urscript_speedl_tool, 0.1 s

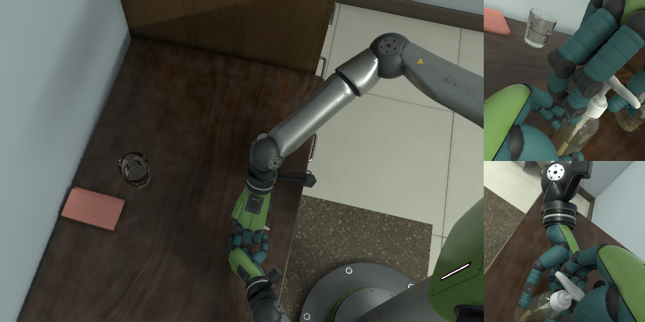R 59 1223 360, 1 100 0, -31 0 -95, 45, tips 15 16 124, 24 77 125, 6 77 125, -10 40 66, -21 39 60. L 59 1289 358, 35 47 81, 92 0 -40, 28, tips 17 -25 124, 24 -67 126, 7 -68 125, -10 -43 56, -22 -42 51. Camera 1338, 2 92 40, 100 -2 0

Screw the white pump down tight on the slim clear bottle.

speedl(in_tool([0.000, 0.000, 0.000, 0.00, 0.00, 0.00]), a=5) # right
rq_move(155) # right
set_thumb([0.000, 0.013, 0.000]) # right
set_index([0.000, -0.017, 0.000]) # right
set_middle([-0.001, -0.018, 0.000]) # right
set_ring([0.000, 0.000, 0.000]) # right
set_little([0.000, 0.000, 0.000]) # right
speedl(in_tool([0.000, 0.000, 0.000, 0.00, 0.00, 0.00]), a=5) # left
rq_move(219) # left
set_thumb([0.000, 0.000, 0.000]) # left
set_index([0.000, 0.000, 0.000]) # left
set_middle([0.000, 0.000, 0.000]) # left
set_ring([0.000, 0.000, 0.000]) # left
set_little([0.000, 0.000, 0.000]) # left
